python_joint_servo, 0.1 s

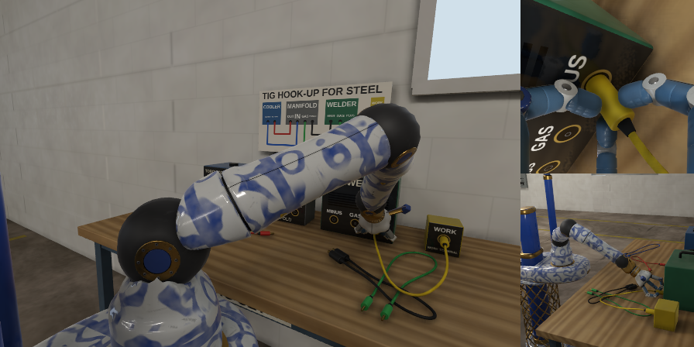R joints 58 61 48 88 43 -12 94, 730 -278 911, 81 -13 -57, -56 11 -82, 18, tips 0 -14 126, 18 8 131, -15 8 131. Torso joints 517. Base. Camera -186 -229 1216, 91 38 -15, 38 -92 2
arm.servo_j([1.019, 1.072, 0.844, 1.528, 0.752, -0.216, 1.642])
arm.gripper.move(0.018)
arm.move_thumb(0.000, -0.014, 0.126)
arm.move_index(0.018, 0.008, 0.131)
arm.move_middle(-0.015, 0.008, 0.131)
torso.move(0.517)
base.move(0.000, 0.000, 0.000)

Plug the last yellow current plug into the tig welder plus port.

arm.servo_j([1.024, 1.057, 0.847, 1.540, 0.758, -0.214, 1.644])
arm.gripper.move(0.021)
arm.move_thumb(0.000, -0.016, 0.126)
arm.move_index(0.018, 0.009, 0.131)
arm.move_middle(-0.016, 0.009, 0.131)
